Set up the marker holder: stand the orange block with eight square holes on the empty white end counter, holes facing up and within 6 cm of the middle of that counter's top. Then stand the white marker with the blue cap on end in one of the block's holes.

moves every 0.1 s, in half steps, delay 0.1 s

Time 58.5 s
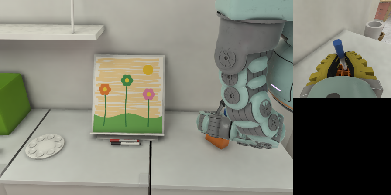C529 R587647458563541566572501431013e581615395

hold
R500516500
R500534500
R500544500
R498540501
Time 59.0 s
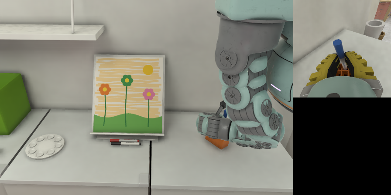C529 R588651459563541566572501431013e580618396

R499532498
R497522499
hold
hold
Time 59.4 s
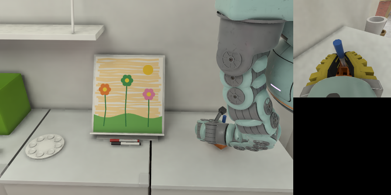C529 R588657459563541566572500430013e579620396

hold
hold
R500502500500500500530
hold
hold
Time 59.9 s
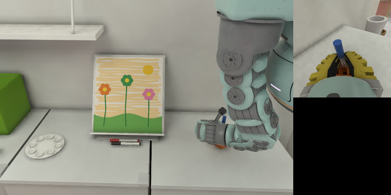C529 R588657459563541566572501430013e579620396

hold
hold
hold
hold
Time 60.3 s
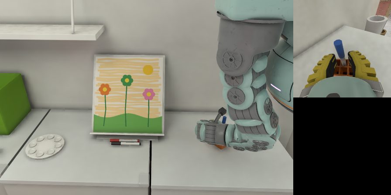C529 R588657459563541566572501430040e579620396

hold
hold
Re493510486
Re485516477
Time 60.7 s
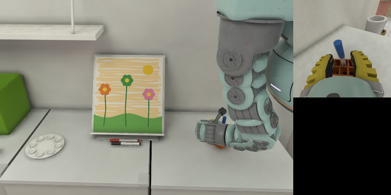C529 R587657459563541566572501431042e579621395

Re478518474
Re476516475
Re474516474
Re472516475
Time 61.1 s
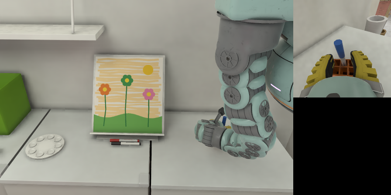C529 R587657459563541566572501430042e574625390

Re470514477
R502500499e467512479
R492498491500498500500e470508477
R477494477e477502472
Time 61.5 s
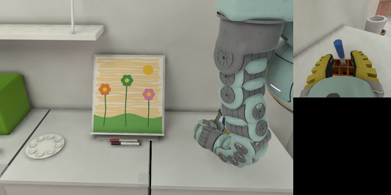C529 R588657458563541565572501430042e567627386

R460478461
R451456451
R453446450
R463450462
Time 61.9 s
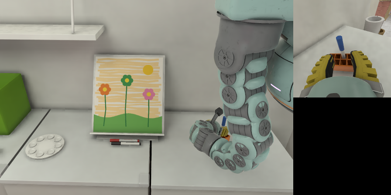C529 R579651450563541566572501431042e564625378

R477466477
hold
hold
hold
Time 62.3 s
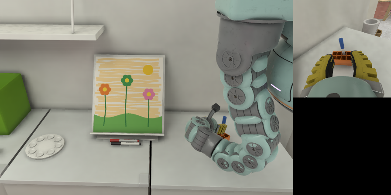C529 R575645446563541566572501431042e564624377

hold
hold
hold
hold
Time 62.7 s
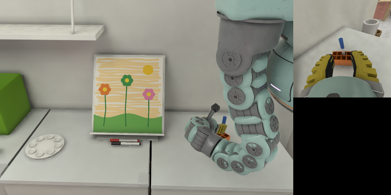C529 R575645446563541566572501431042e564624377

hold
hold
hold
hold
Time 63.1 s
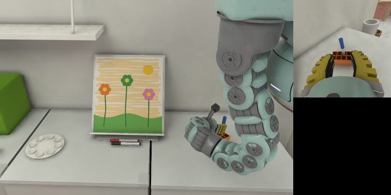C529 R575645446563541566572501431042e564624377

done
